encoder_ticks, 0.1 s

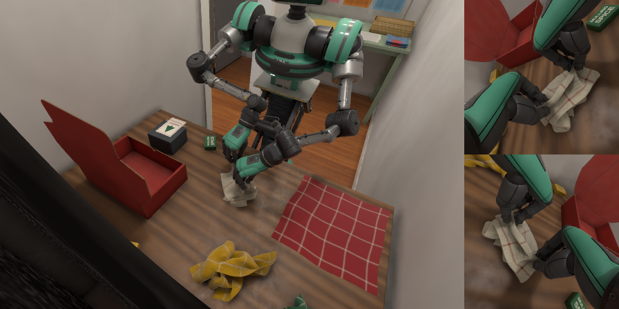R joints 74 17 -84 95 31 -91 90, 516 25 74, 2 0 -100, 97 -24 1, 0, tips 16 37 125, 21 52 126, 5 51 126, -13 47 122, -28 49 110. L joints 49 21 -30 77 62 -78 -41, 583 101 76, 1 -1 -100, -42 91 -1, 0, tips 16 -38 125, 22 -52 126, 3 -53 126, -13 -47 122, -28 -49 109. Torso joints 260. Base. Camera 1049 300 694, -62 -34 -70, -51 86 4
2888,2240,1089,3132,2399,1009,3077,0,16,37,125,21,52,126,5,51,126,-13,47,122,-28,49,110,2610,2292,1703,2925,2752,1158,1582,0,16,-38,125,22,-52,126,3,-53,126,-13,-47,122,-28,-49,109,260,0,0,2048

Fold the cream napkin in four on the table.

2880,2242,1083,3126,2397,1022,3080,0,16,49,121,21,43,123,4,46,124,-13,48,122,-28,49,110,2606,2291,1696,2918,2742,1165,1576,0,16,-50,120,20,-44,123,4,-50,124,-13,-48,122,-28,-49,109,260,0,0,2048
